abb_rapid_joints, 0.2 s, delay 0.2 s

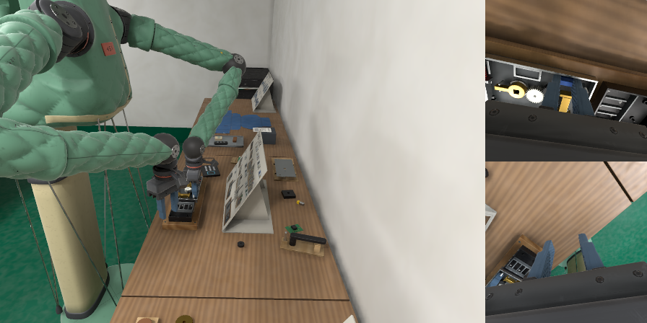R joints 40 79 -81 138 -129 71 -82, 395 -359 184, 0 0 -100, -54 -84 0, 40. L joints 74 19 -128 117 -128 62 -66, 426 -15 46, 0 0 -100, 1 -100 0, 19. Torso joints 932. Base. Camera 604 -1182 745, 1 91 -42, 100 0 3
T_ROB_R: MoveAbsJ [39.5,78.8,-81.0,138.3,-128.6,71.5,-81.7], vmax, fine, tool0;
T_ROB_R: g_MoveTo 40.1;
T_ROB_L: MoveAbsJ [73.6,19.2,-128.3,117.2,-128.1,61.8,-66.3], vmax, fine, tool0;
T_ROB_L: g_MoveTo 18.8;
Set_torso [932.2];
Set_base [0.0,0.0,0.0];

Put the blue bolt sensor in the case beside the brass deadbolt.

T_ROB_R: MoveAbsJ [39.6,78.7,-80.9,138.3,-128.5,71.6,-81.7], vmax, fine, tool0;
T_ROB_L: MoveAbsJ [73.6,19.4,-128.4,117.1,-128.5,61.5,-66.3], vmax, fine, tool0;
T_ROB_L: g_MoveTo 33.8;
